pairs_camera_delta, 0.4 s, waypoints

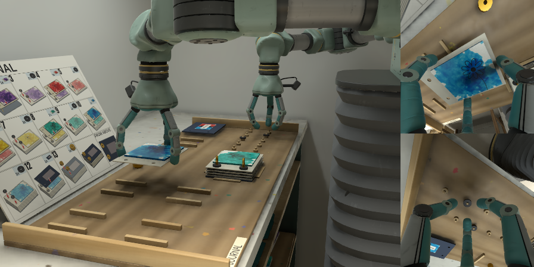R 201 -29 1302, 0 97 23, -31 22 -93, 42, tips 0 -29 147, 25 14 147, -25 15 147. L -94 36 901, -1 98 21, 35 -20 92, 115, tips 0 64 148, 58 -33 147, -58 -33 147. Base. Camera 325, 0 -97 -23

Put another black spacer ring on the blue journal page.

R: position x=+0 y=+0 z=+0 rotation rx=+0.0 ry=+0.0 rz=-0.1 grip=+1 thumb thumb_x=+0 thumb_y=+0 thumb_z=+0 index index_x=+0 index_y=+1 index_z=+0 middle middle_x=+1 middle_y=+0 middle_z=+0 | L: position x=+137 y=-21 z=+74 rotation rx=+0.8 ry=-1.6 rz=-1.0 grip=-15 thumb thumb_x=+0 thumb_y=-6 thumb_z=+1 index index_x=-18 index_y=+5 index_z=+1 middle middle_x=+18 middle_y=+5 middle_z=+1 | base forward=+0 left=+0 turn_left=+0.0
